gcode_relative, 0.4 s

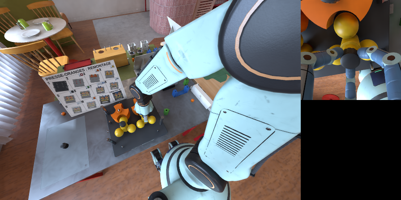R 277 119 934, -1 0 -100, -68 -73 0, 29, tips 0 -23 146, 18 10 145, -20 11 146. Base. Camera 38 184 1489, 49 -21 -85, -38 -92 0

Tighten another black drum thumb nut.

G91 G1 X-0.5 Y0.4 Z1.2 A0.0 B0.1 C-2.5 S30.3
M100 (thumb) 0.0 -8.7 2.0
M100 (index) 9.5 4.3 3.2
M100 (middle) -9.4 6.9 4.3
